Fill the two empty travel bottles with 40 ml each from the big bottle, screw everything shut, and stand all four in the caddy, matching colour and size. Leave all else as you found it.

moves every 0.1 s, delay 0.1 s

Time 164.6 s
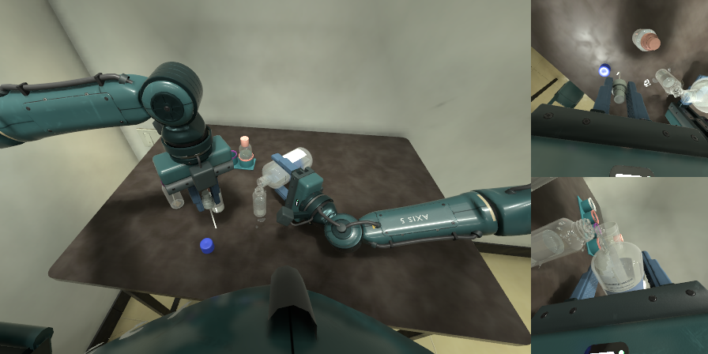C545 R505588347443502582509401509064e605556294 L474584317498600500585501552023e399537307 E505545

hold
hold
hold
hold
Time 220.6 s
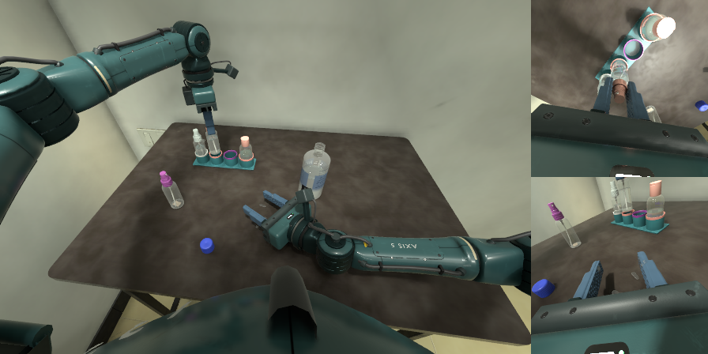C545 R494602335431521570572501570057e605578283 L462582380500600502531502405022e422534318 E505545

hold
hold
L500501500
L501503500
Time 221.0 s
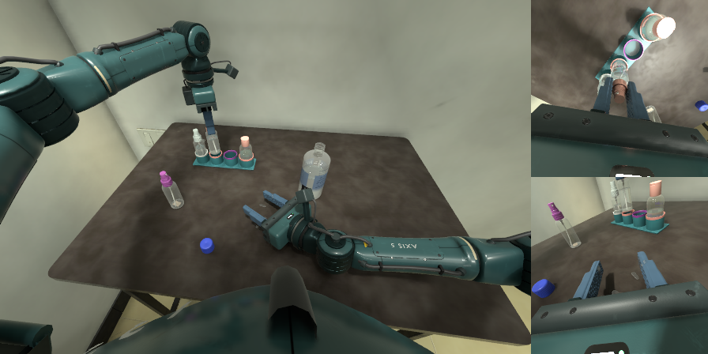C545 R494602335431521570572501570057e605578283 L462582380500600502531502405022e422534318 E505545

L501506500e501500501
L501507500e501499501
L500506500
L500505500
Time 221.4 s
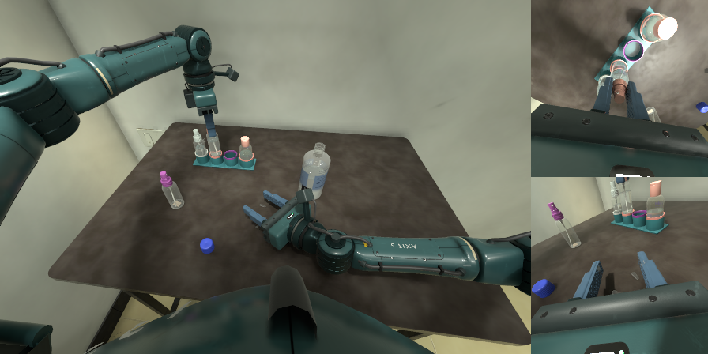C545 R494603335431521570572501570057e605578283 L462585380500600502531501405022e423535318 E505545

hold
L500501500
hold
hold
